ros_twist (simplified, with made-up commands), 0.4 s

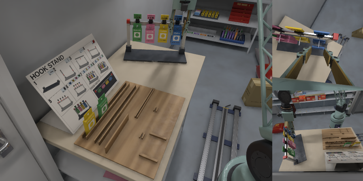R 530 -709 1057, 9 -24 -97, -94 -35 0, 57. Base. Camera 293 427 1529, 31 -70 -64, -91 -42 1

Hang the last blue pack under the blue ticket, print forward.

twist: {linear: {x: 0.011, y: -0.030, z: -0.006}, angular: {x: 0.00, y: 0.00, z: 0.00}}
gripper: {position: 0.048}
cmd_vel: {linear: {x: 0.000, y: 0.000}, angular: {z: 0.000}}
